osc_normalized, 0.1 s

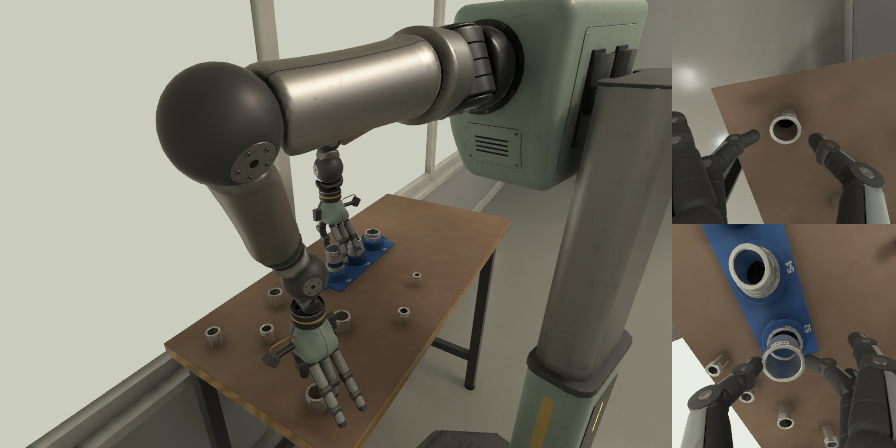R 488 133 103, -1 0 -100, -100 0 1, 44, tips 0 -32 145, 23 78 145, 0 30 146, -23 77 145. L 169 438 65, -2 1 -100, 100 0 -2, 55, tips 0 38 145, 23 -103 129, 0 -35 146, -23 -101 130. Base. Camera -272 716 645, 71 -55 -44, -63 -77 -5

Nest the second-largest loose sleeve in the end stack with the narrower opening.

[-0.001, 0.004, -0.007, 0.000, 0.000, 0.000, 0.53, 0.000, 0.000, 0.000, 0.000, 0.000, 0.000, 0.000, 0.000, 0.000, 0.000, 0.000, 0.000, 0.002, 0.002, -0.006, 0.000, 0.000, 0.000, 0.11, 0.000, 0.000, 0.000, 0.000, 0.000, 0.000, 0.000, 0.000, 0.000, 0.000, 0.000, 0.000, 0.000, 0.000, 0.000]
